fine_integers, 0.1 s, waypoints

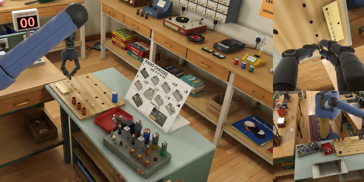R 750 -463 103, -1 4 -100, -26 96 4, 5, tips 0 -14 176, 15 14 178, -15 13 178. Base. Camera -1025 -982 1127, 85 3 -53, 8 -99 6
75036,-46297,10282,4190,-31109,-580,500,0,-1402,17627,1517,1383,17819,-1517,1311,17796,0,0,0

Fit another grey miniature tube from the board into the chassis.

69499,-51325,13006,3979,-31041,-498,0,0,-588,17269,1517,807,17586,-1517,638,17566,0,3,10
